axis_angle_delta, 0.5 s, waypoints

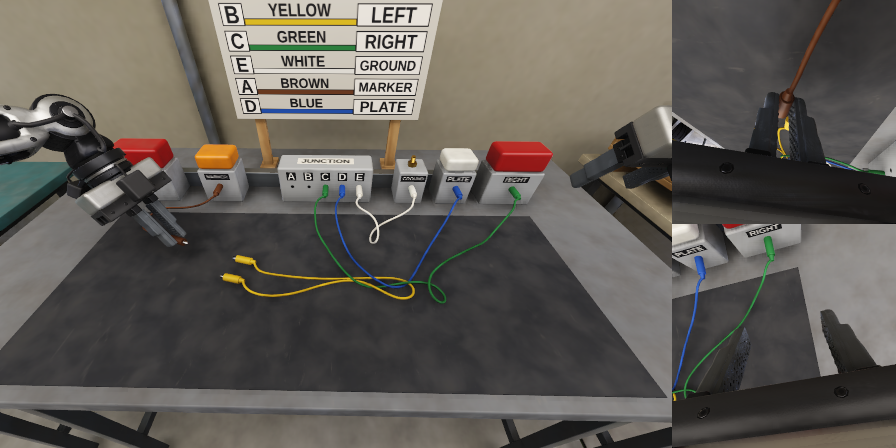R 449 -384 172, 50 -1 -86, -2 -100 0, 66. L 453 281 52, -18 -47 -87, 93 -36 0, 11. Base. Head 0 43. Camera 123 0 387, 73 0 -68, 0 -100 0

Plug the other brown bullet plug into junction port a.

right position: 0.0 0.0 0.0
left position: 2.1 -7.5 1.1; rotation: -0.02 0.00 1.00 34.2; gripper: 0.0
base: 0.0 0.0 0.0
